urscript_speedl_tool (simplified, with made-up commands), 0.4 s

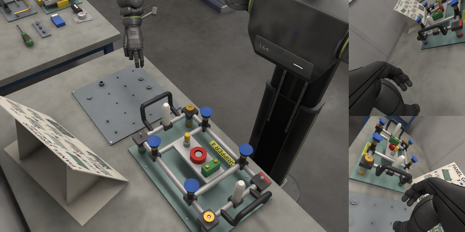R -112 738 887, 0 100 0, 11 0 -99, 36, tips 13 15 104, 20 63 105, 5 64 105, -8 34 55, -18 33 50. L 459 708 186, 0 100 0, 100 0 -9, 32, tips 12 -17 104, 20 -61 106, 5 -62 105, -8 -34 55, -18 -33 50. Base. Camera 943, 1 76 65, 100 -1 0

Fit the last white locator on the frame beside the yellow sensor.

halt
